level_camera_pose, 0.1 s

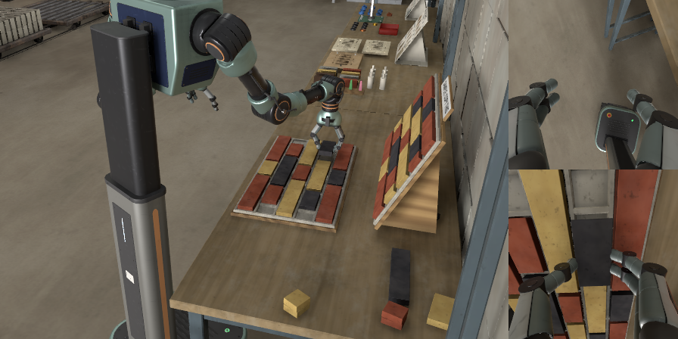R 273 865 1766, 0 100 0, 96 0 -27, 43, tips 0 -30 145, 12 30 147, -12 30 146. L -196 782 1987, 19 91 37, 79 8 -60, 102, tips 0 60 146, 12 -59 147, -12 -59 147. Base. Camera 1791, 0 48 88, 100 0 0
R568716691500600500596500473043t500500500i500500500m500500500 L451696747519591537579508440102t500500500i500500500m500500500 B500500500

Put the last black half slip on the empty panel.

R569719692500600500596500473028t500527491i500478493m500478494 L451695747519591537579508440102m500499500
